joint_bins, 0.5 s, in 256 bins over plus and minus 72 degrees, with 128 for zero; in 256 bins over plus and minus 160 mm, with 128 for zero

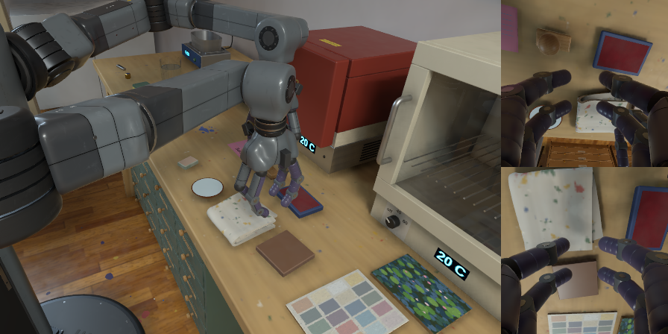R joints 100 -1 -98 81 99 -80 32, 595 222 84, 5 6 -100, 65 76 8, 35, tips 22 -27 176, 22 27 176, -22 27 176, -22 -27 176. L joints -49 103 50 100 -77 85 -14, 562 368 122, 5 -10 -99, 83 -55 10, 33, tips 22 27 176, 22 -26 176, -22 -26 176, -22 26 176. Torso joints 577. Camera 694 -369 568, -20 81 -56, 96 27 5

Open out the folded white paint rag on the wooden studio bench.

128 127 128 127 128 128 128 59 128 128 128 128 128 128 128 128 128 128 128 128 128 128 128 128 128 127 128 57 128 128 128 128 128 128 128 128 128 128 128 128 128
